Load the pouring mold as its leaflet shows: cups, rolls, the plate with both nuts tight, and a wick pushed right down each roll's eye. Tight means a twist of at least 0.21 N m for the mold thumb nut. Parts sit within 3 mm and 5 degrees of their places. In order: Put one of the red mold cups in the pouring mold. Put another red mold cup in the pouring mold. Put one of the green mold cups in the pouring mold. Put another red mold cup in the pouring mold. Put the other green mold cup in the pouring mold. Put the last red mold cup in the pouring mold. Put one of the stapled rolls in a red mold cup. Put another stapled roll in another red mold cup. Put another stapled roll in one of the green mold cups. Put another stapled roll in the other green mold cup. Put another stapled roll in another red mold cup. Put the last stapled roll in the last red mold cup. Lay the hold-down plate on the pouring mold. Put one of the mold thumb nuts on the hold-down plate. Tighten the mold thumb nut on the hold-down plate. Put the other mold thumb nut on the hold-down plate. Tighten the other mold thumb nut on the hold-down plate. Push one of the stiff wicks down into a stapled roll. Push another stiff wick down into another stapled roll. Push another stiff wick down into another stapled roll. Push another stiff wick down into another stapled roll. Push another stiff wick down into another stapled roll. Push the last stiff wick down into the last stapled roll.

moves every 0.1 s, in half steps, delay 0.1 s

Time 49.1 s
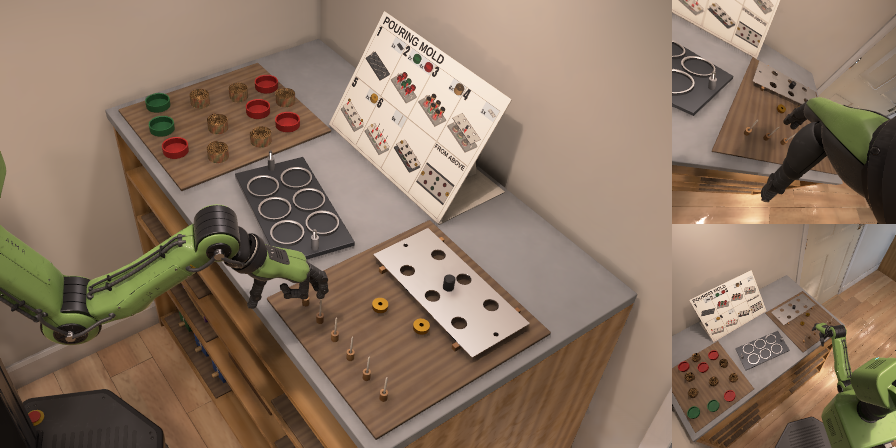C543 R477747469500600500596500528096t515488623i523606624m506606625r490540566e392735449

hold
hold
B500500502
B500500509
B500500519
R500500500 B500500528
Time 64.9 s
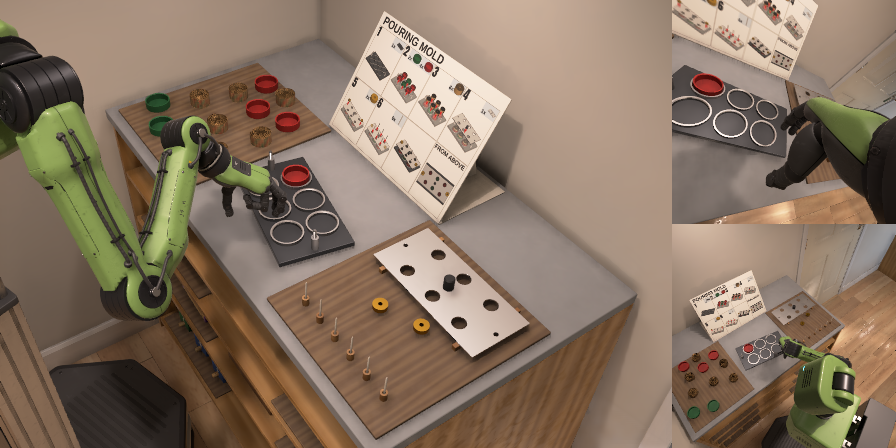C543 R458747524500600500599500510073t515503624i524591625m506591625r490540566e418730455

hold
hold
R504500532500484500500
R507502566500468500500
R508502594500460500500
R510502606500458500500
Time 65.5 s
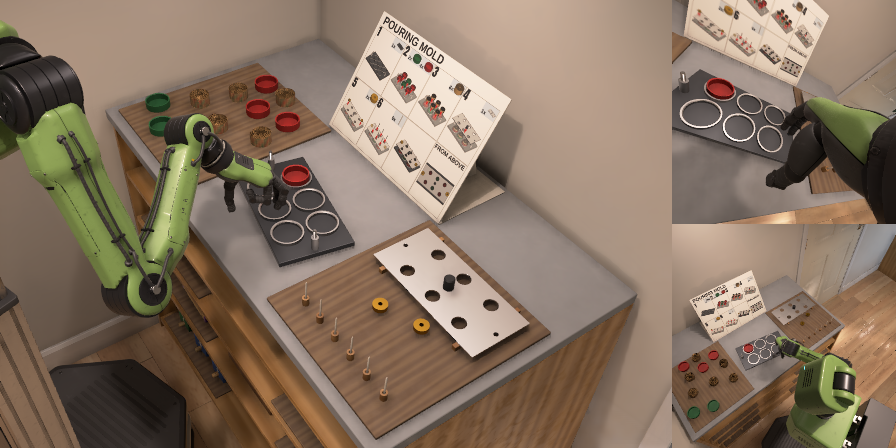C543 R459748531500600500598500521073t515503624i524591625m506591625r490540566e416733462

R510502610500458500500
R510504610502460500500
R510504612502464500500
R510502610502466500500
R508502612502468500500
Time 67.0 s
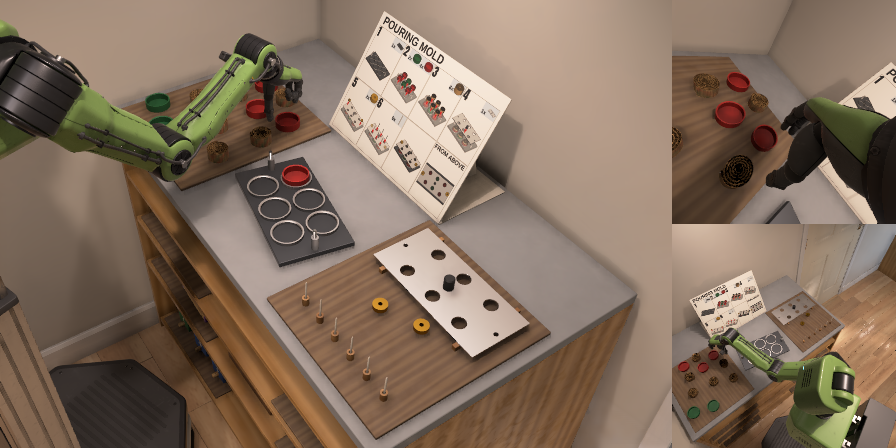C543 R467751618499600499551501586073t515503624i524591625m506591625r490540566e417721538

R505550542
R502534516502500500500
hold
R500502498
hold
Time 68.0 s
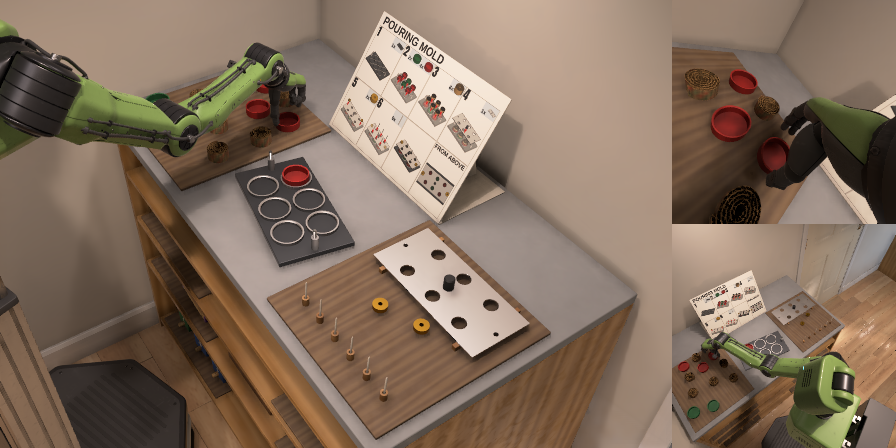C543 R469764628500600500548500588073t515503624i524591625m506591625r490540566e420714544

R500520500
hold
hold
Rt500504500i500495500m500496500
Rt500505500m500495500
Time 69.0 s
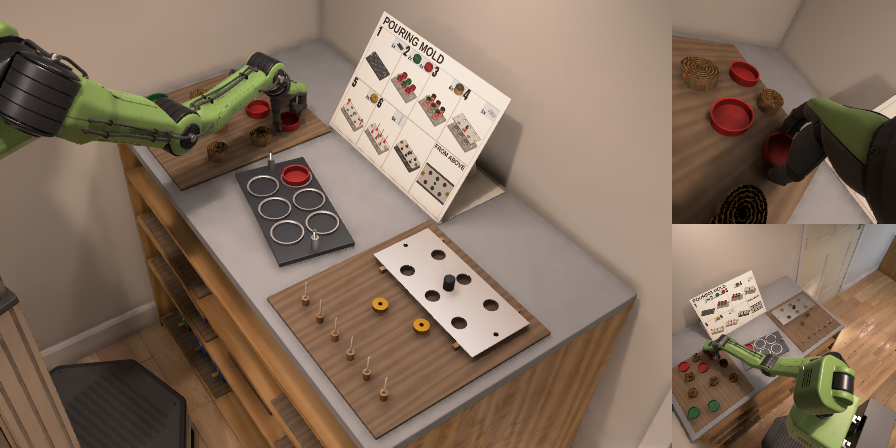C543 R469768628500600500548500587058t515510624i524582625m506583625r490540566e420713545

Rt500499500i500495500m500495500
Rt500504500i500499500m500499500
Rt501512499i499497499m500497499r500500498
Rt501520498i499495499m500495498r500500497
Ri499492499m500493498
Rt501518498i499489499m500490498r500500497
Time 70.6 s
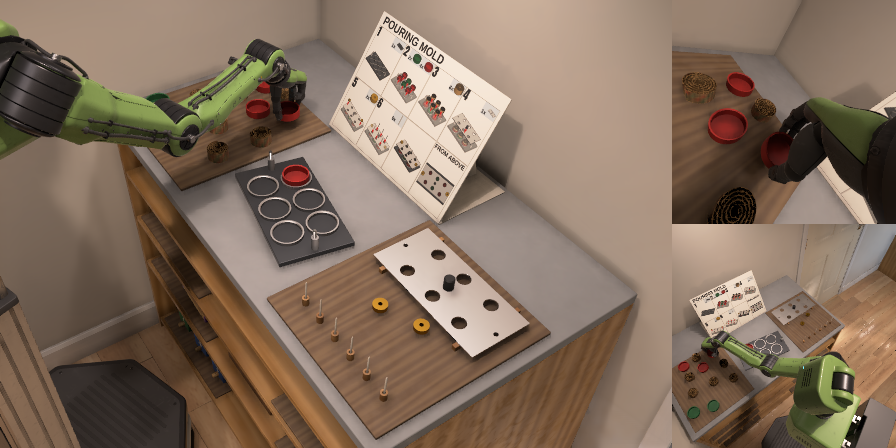C543 R469758628500600500548500588053t515512624i524580625m506580625r490541557e420714544

R486458427498506500500r499501499
R484482405498510500500
R483494399500512500500
R481502398500514500500
R480502396498516502500
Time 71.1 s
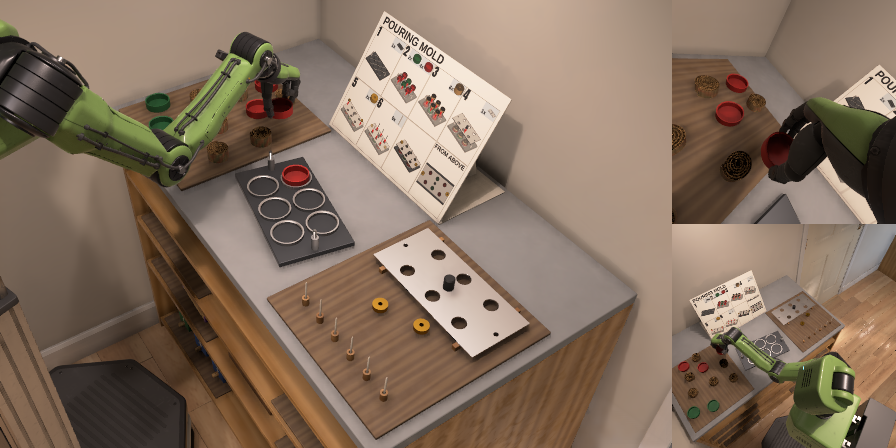C543 R466747609501600501554499584053t515512624i524580625m506580625r489543556e415726532

R482502395498518502500
R483502397498520502500
R483504397498520500500
R485502399498520500500
R487502415498518500500
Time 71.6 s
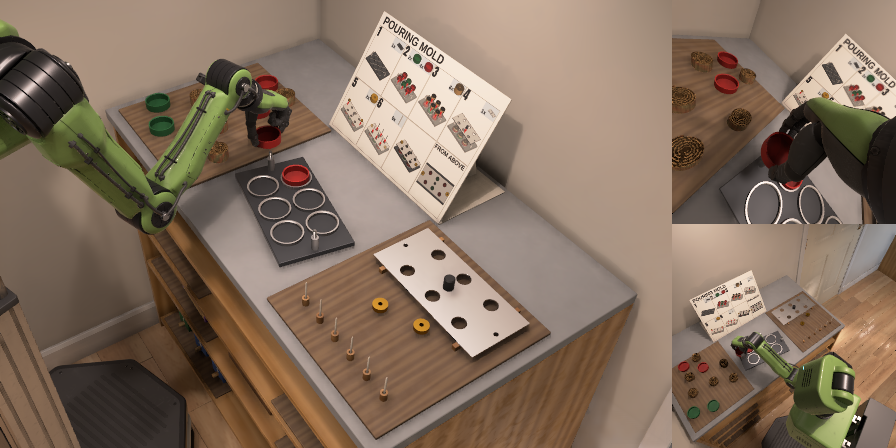C543 R461747582500600501567499574053t515512624i524580625m506580625r489543555e410737512

R489502437498516500500
R494502464
hold
hold
hold
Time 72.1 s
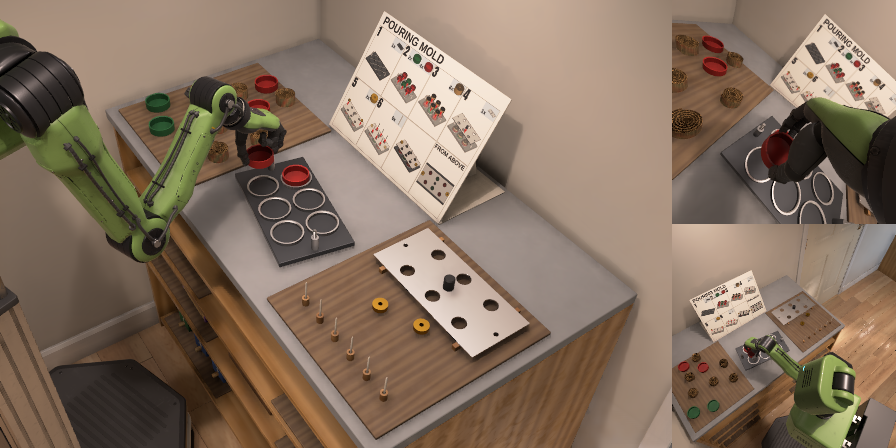C543 R458747568500600500574499567053t515512624i524580625m506580625r489543555e408740500

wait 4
R500500500
hold
hold
R500526500
R502550500
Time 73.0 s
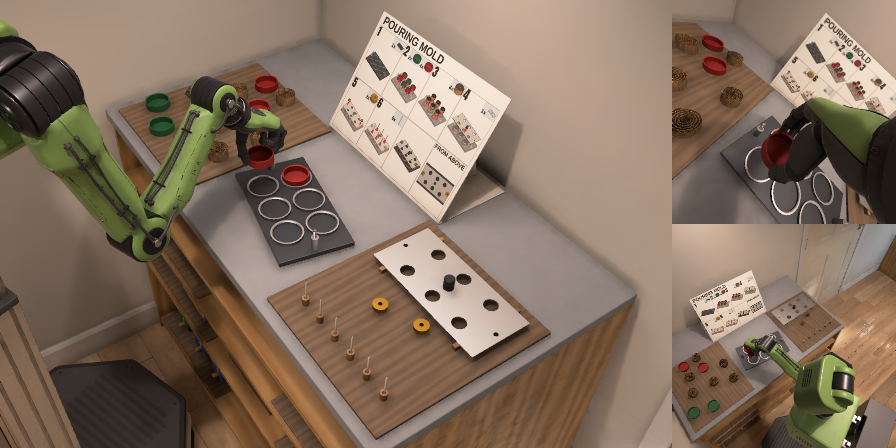C543 R458748568500600500574500567053t515512624i524580625m506580625r489543555e409740500

R502564498500500500500
R500562498500498500500
R500552500
R500540500
R500530500
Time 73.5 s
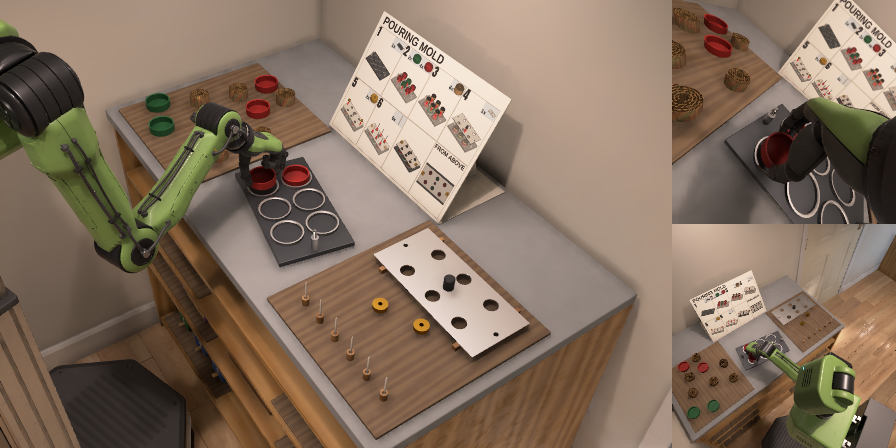C543 R459763568500600500574500568053t515512624i524580625m506580625r489543555e404741494

R498524500t500514498i500493499m500494499
R498514500t500505500i500498500m500498500
Rt500499500i500501500m500501500
R500504500500500500500t500498500i500502500m500503500
Rt500497500i500503500m500504500
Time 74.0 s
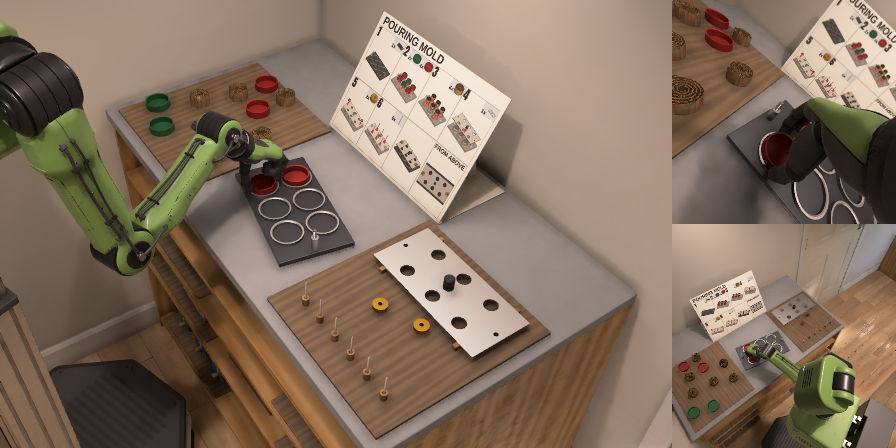C543 R459767568500600500574500568056t515510624i524581625m506581624r489543555e403742493

Rt500496500i500504500m500505501
Rt500495500i500506500m500509501r500498504
Rt500497500m500509501r501499505
Rm500508501r500500507
Rm500508501r500499506
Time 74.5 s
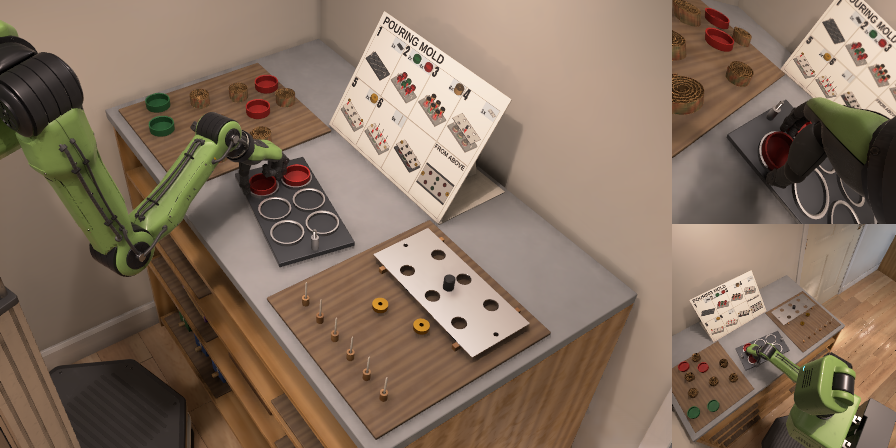C543 R458767568500600501573499568066t514505624i524587625m506585625r490541560e403742493

Rr500499505
Rm500508500
Rt501501500
hold
Rm499508500
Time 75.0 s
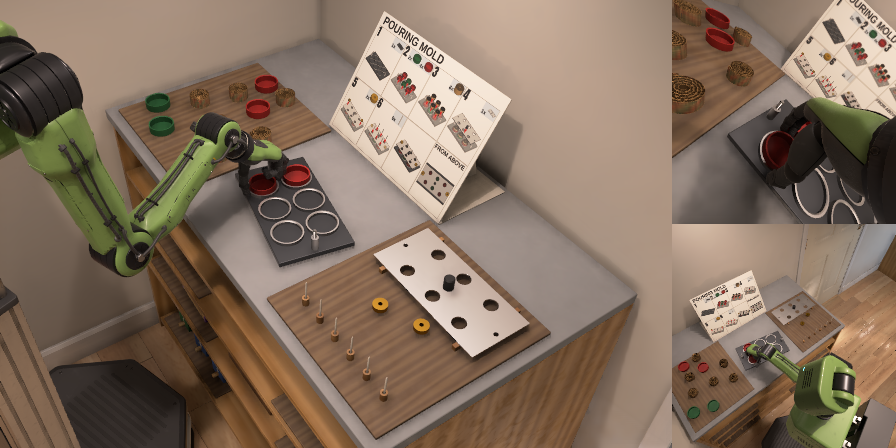C543 R458767568500600501573499568067t515505624i524588625m507587625r490541565e402742492

R502496502
R502472502
R502442504t500497500i499504500m499510500
R497420508
R486416518498494502500i500503500m500499500
R464438542498478500500m501495500
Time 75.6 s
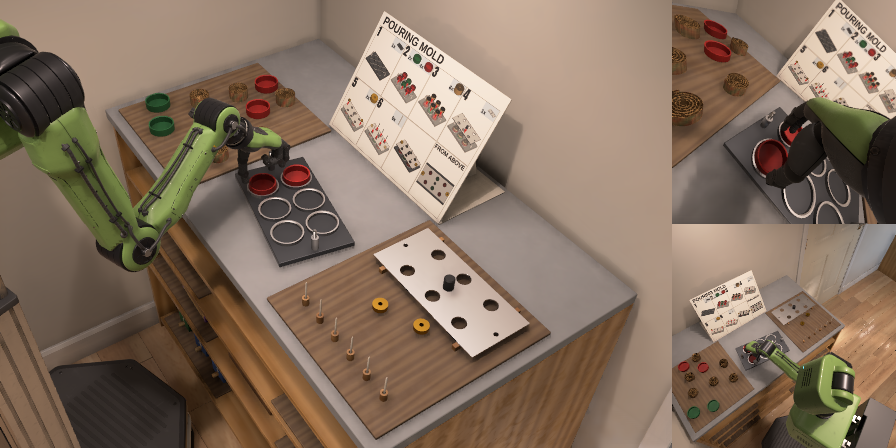C543 R458757568500600500574499568075t515503624i523591625m506597625r490541565e405741496

R447466562500464500500
R445488562500464500500m500497500
R457496551500472500500
R477498529500484500500m500499500
hold
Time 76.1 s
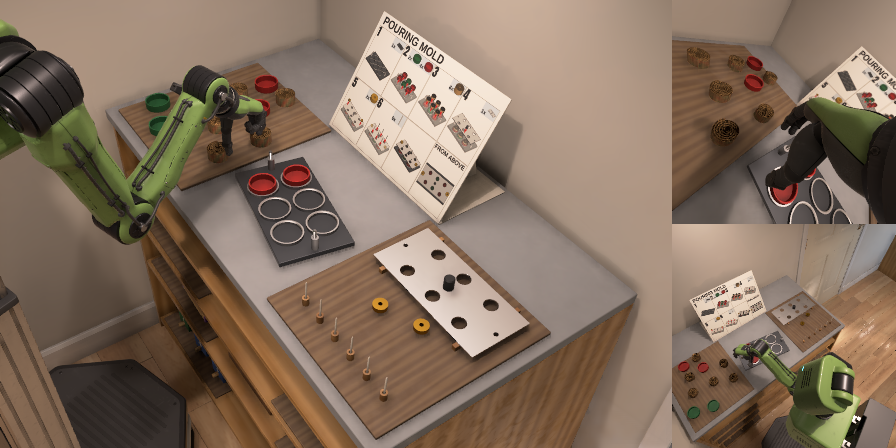C543 R447748581500600500554500584074t515502624i524591625m506592625r490541565e399739512

R496500500
hold
B500500501
B500500508
B500500521
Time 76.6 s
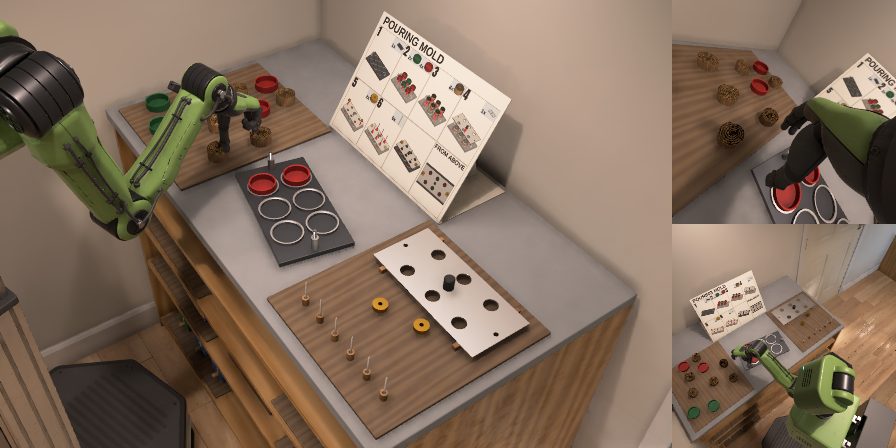C543 R446747583500600500552500585074t515502624i524591625m506592625r490541565e398739513

R500500502 B500500536
B500500550
R498500502500500500500 B500500561
R498500502 B500500569
B500500573
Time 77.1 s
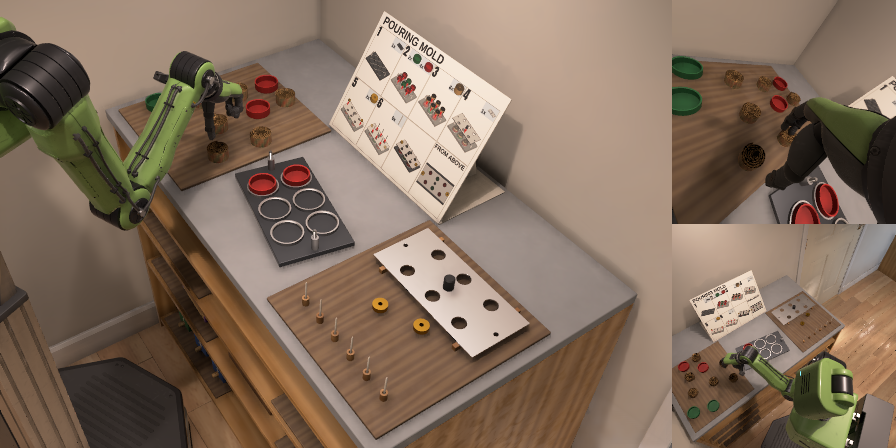C543 R433747597500600500539500592074t515502624i524591625m506592625r490541565e396739521

B500500573
B500500571
B500500566
B500500557
B500500545
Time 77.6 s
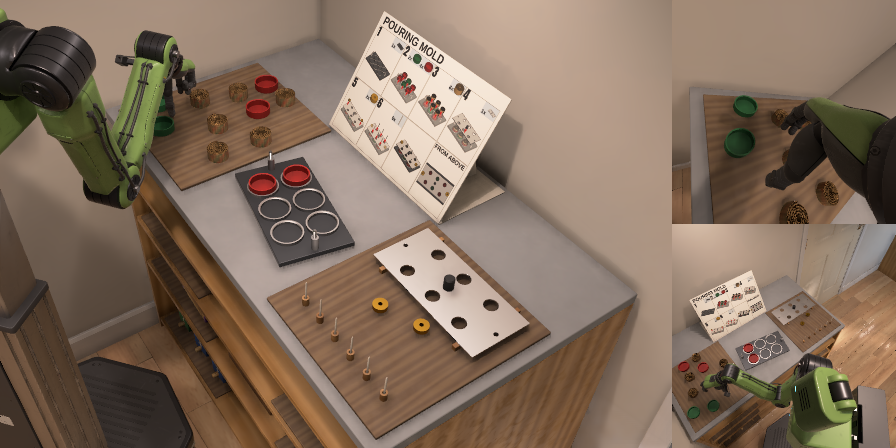C543 R405747617500600500514500599074t515502624i524591625m506592625r490541565e389739534

B500500531
R502500498 B500500516
hold
hold
hold
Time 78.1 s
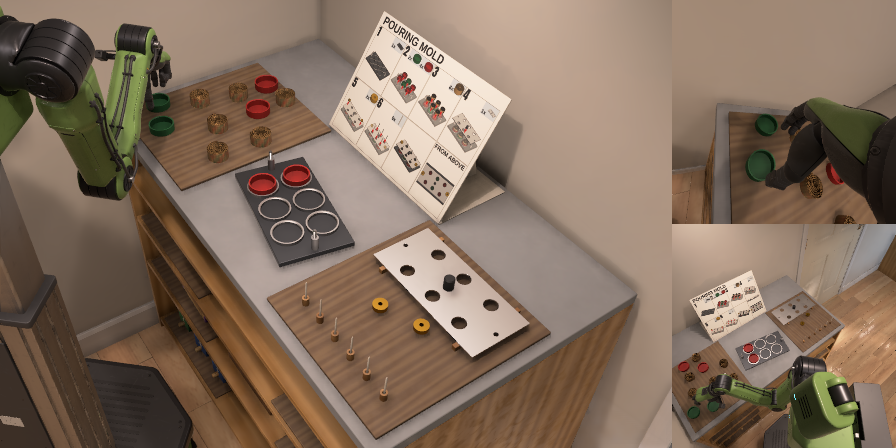C543 R393747623500600500504500600074t515502624i524591625m506592625r490541565e385739539

hold
R500504500
R500528500
R502552498500502500500
R502560498
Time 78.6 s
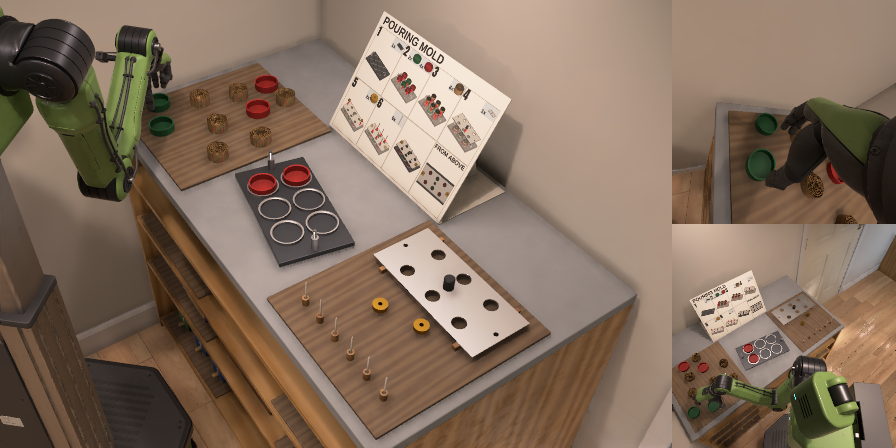C543 R393750623500600500504500600074t515502624i524591625m506592625r490541565e385739537

R502554498500502500500
R502532500
hold
R500500500
hold
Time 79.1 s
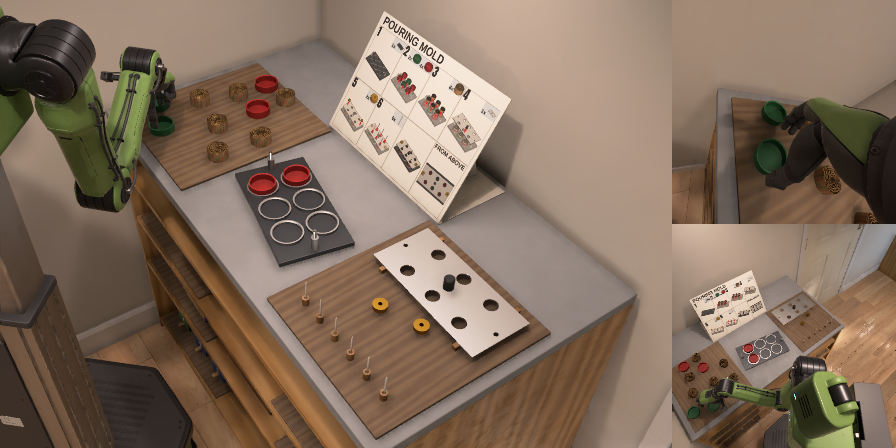C543 R394761622500600500506500600074t515502624i524591625m506592625r490541565e385741532

hold
R498516500
R498532502
R498538500
R498534500
R500520500
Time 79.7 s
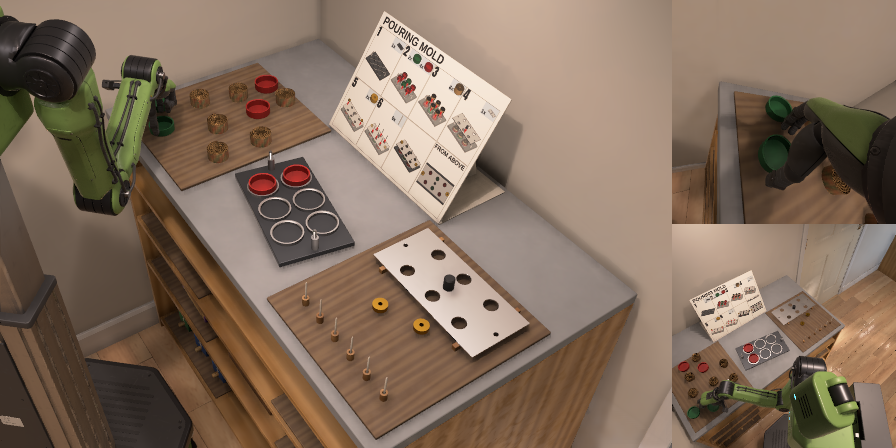C543 R394766622500600500506500600074t515502624i524591625m506592625r490541565e385741530

R500506500
hold
Rt500505500i500495500m500496500
Ri500494500m500495500
Rt500505500i500494500m500495500
Rt500505500i500494500m500495500
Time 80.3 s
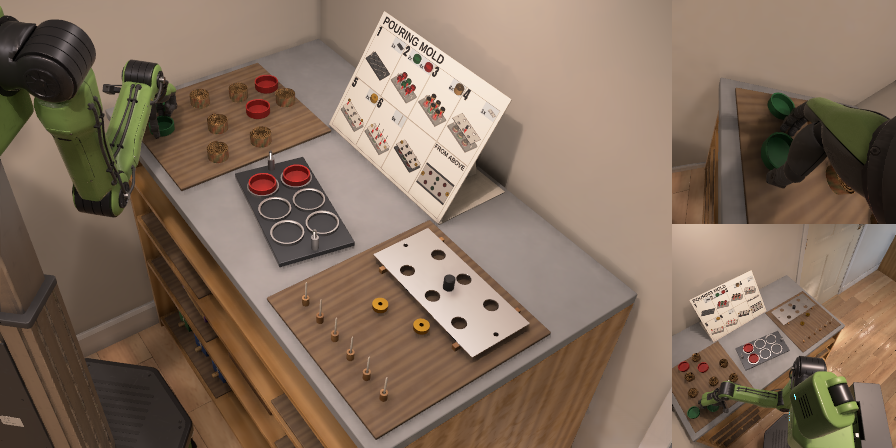C543 R394768622500600500506500600066t515506624i524586625m506588625r490541565e385741529

Rt500505500i500494500m500495500
Rt500505500i500494500m500495500
Rt500505500i500495500m500495500
Rt500499500i499500500m500495500
Rt500504500i499499500m500499500
Rt500511499i499496500m500497499r500500498
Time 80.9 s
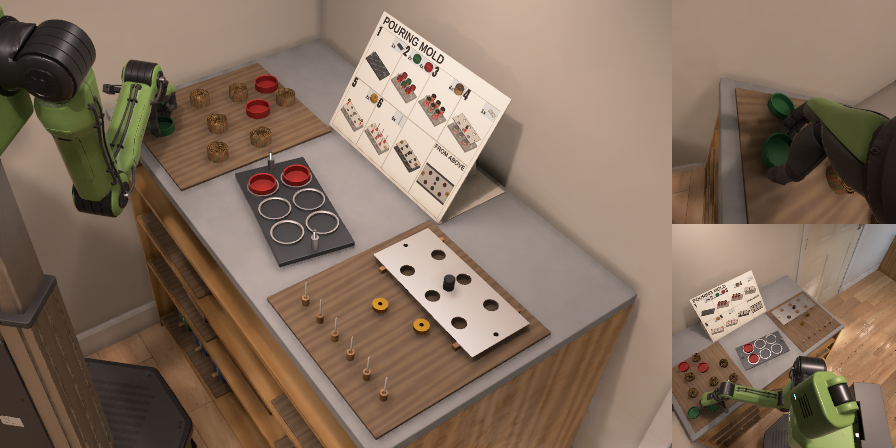C543 R394768622500600500506500600055t515510624i524580625m506581625r490541565e385741529

Rt501519498i500492499m500494498r500500497
Rt501518498i500491499m500492498
Rt501518498i499489499m500490498r500500497
Rt501518498r500500497
Ri499490499
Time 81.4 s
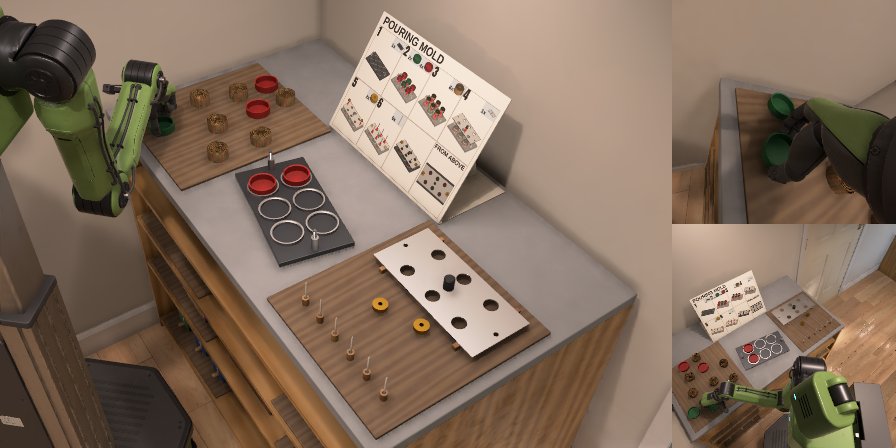C543 R394768622500600500506500600053t515512624i524579625m506581625r490541562e385741529

Rt501519498r500501497
hold
R500496500
R500470500r500501498
R500442500
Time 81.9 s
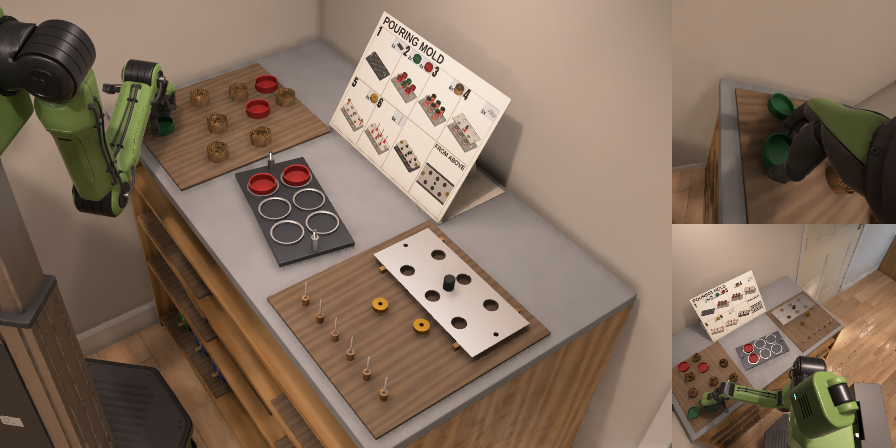C543 R394768622500600500506500600053t515512624i524579625m506580625r490542558e385741529

R504420500
R514414496500506500500
R543432489500520500500
R574458482500534500500
R594482476500542500500
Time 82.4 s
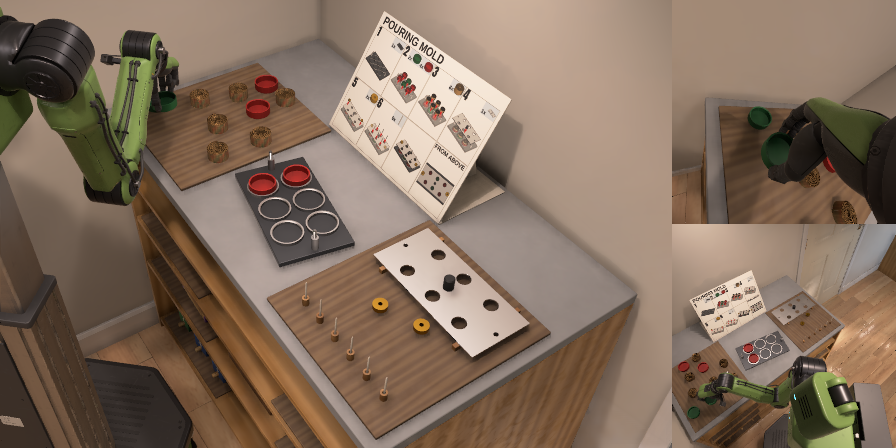C543 R400749621500600500515500599053t515512624i524579625m506580625r490543557e389740536

R602494473500546500500
R602500473498548500500
R600500475498548500500
R600500475500548498500
R598498475500548498500
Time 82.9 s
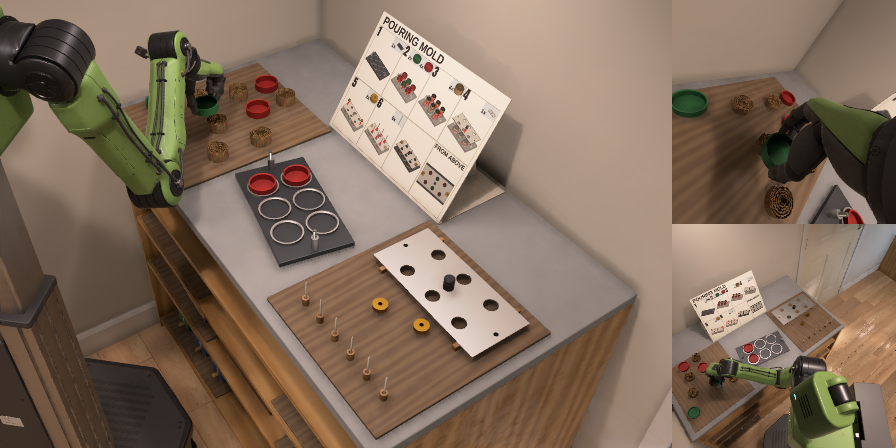C543 R426748614499600500555500583053t515512624i524579625m506580625r490543557e411738531

R596498475500548500500
R592498476500548500500
R578498479500542498500
R563498483500532498500
R535500490500518498500
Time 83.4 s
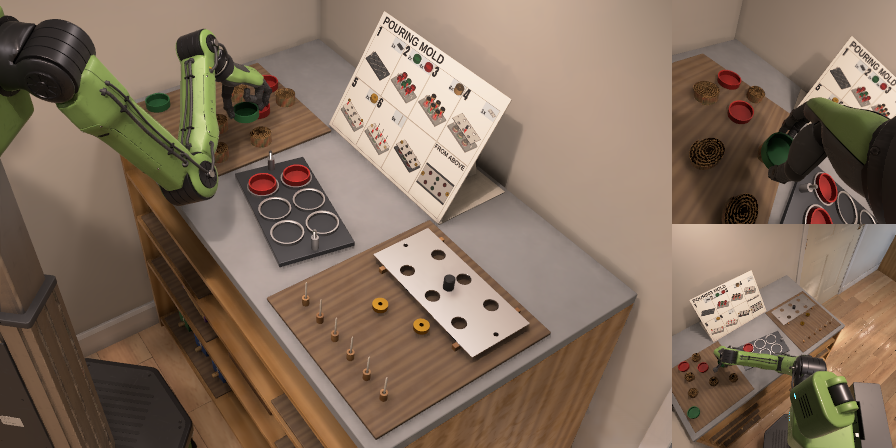C543 R449747608500600500584500554053t515512624i524579625m506580625r490543557e428731527

R513500494
Rt502519498m500492499r500501499
hold
hold
B500500492
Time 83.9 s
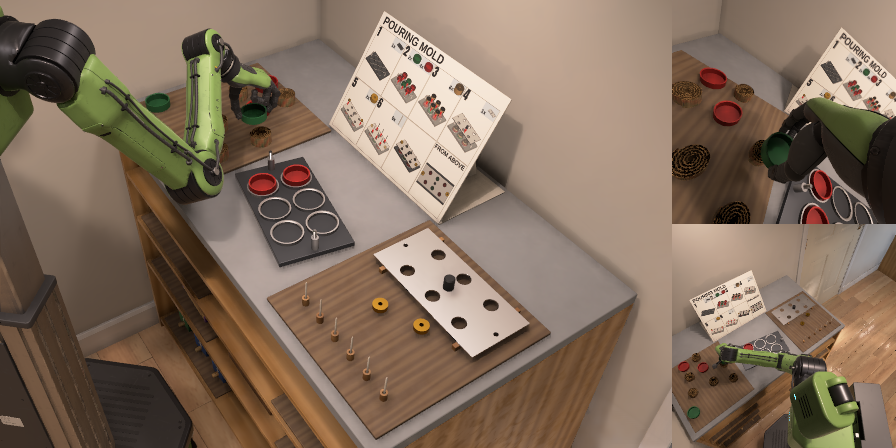C543 R452748607500600500587500550053t516512625i524579625m507581625r490543556e431729527

B500500477
R500498498500502500500 B500500459
B500500445
R502500498 B500500436
B500500431
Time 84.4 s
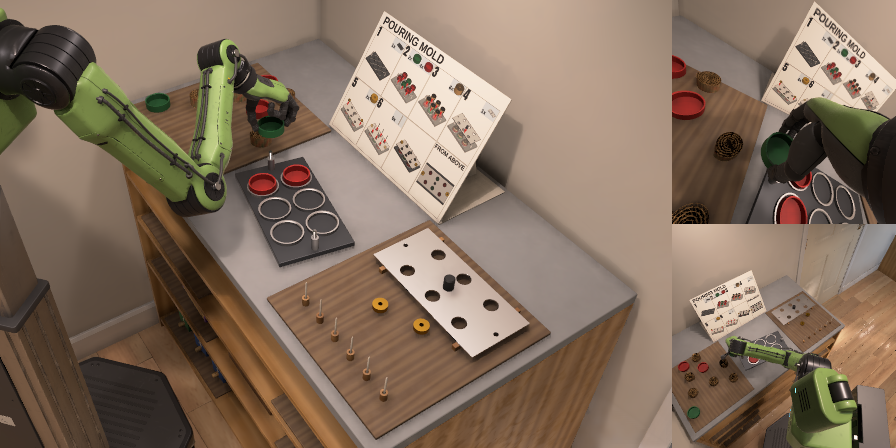C543 R465747592500600500593500537053t516512625i524579625m507581625r490543556e434729517

B500500430
B500500435
B500500444
B500500457
B500500473
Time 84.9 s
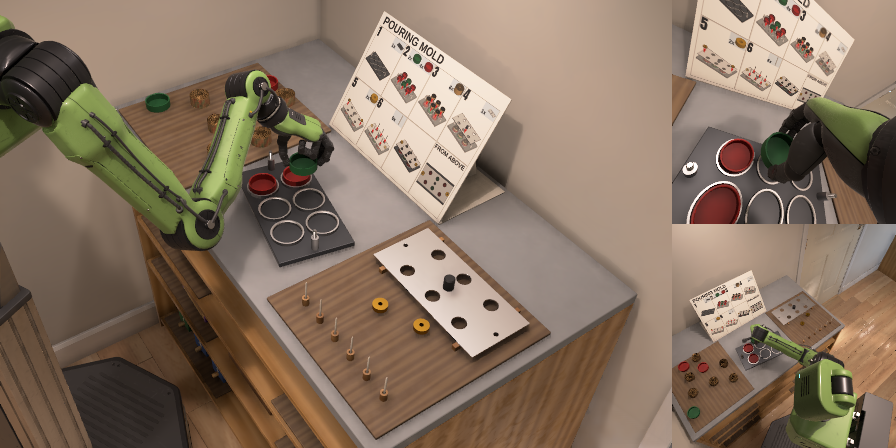C543 R483748561500600500599500515053t516512625i524579625m507581625r490543556e435729495

R498498502
R498498504
hold
R500500500
hold
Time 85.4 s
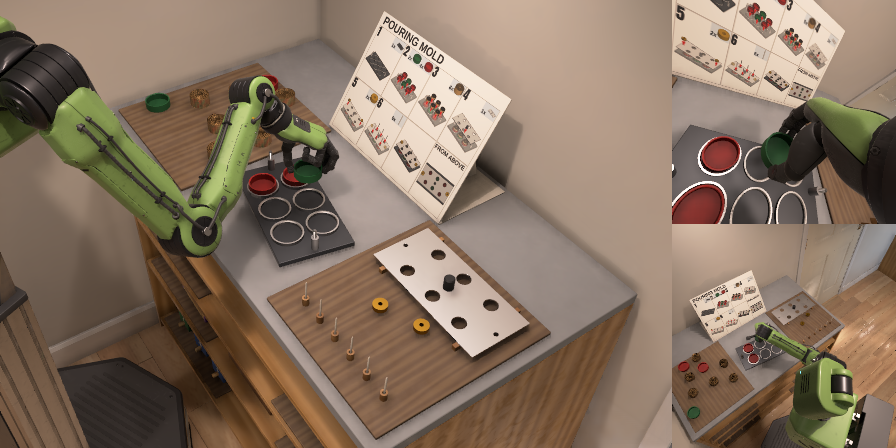C543 R484747557500600500599500512053t516512625i524579625m507581625r490543556e434729491

hold
hold
hold
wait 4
R500524502500494500500
R500550502500490500500
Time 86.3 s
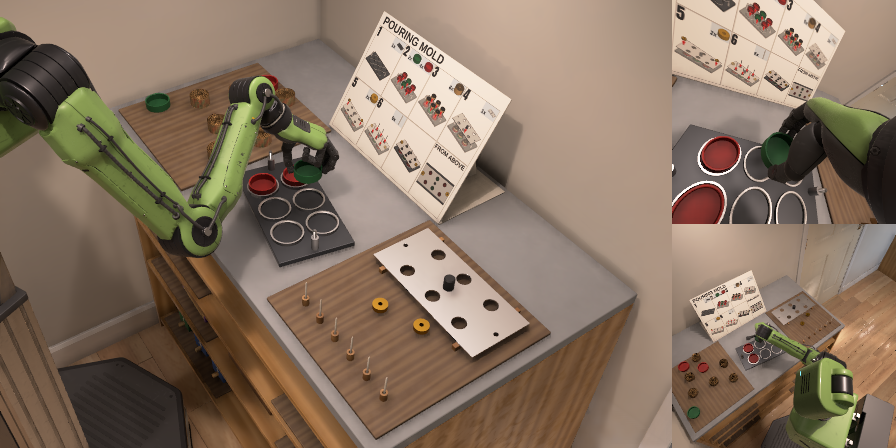C543 R484748557500600500599500512053t516512625i524579625m507581625r490543556e434729491

R498562502500488500500
R498560502500488500500
R500550502500488500500
R500540500500492500500
R500530500500494500500
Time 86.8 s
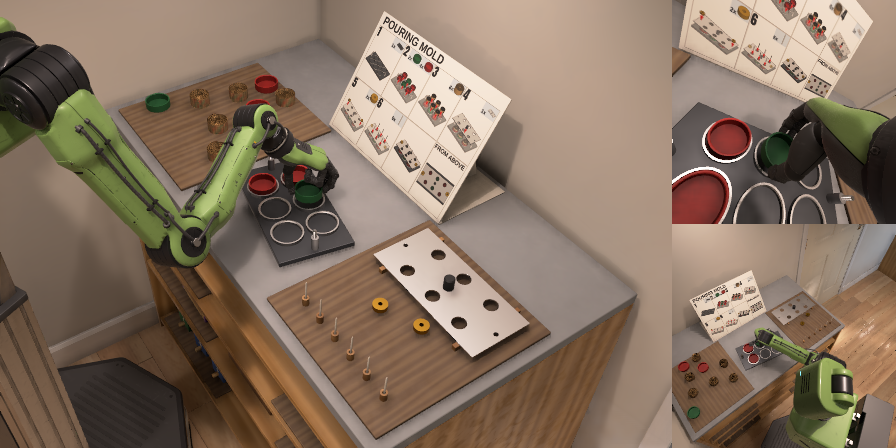C543 R484763558500600500597500523053t516512625i524579625m507581625r490543556e429732487

R498524500500496500500t501514498i499493499m500494499
Rt500505500i500498500m500498500
R500504500t500499500i500501500m500501500
Rt500498500i500502500m500502500
R500502500500500500500t500497500i500503500m500504500
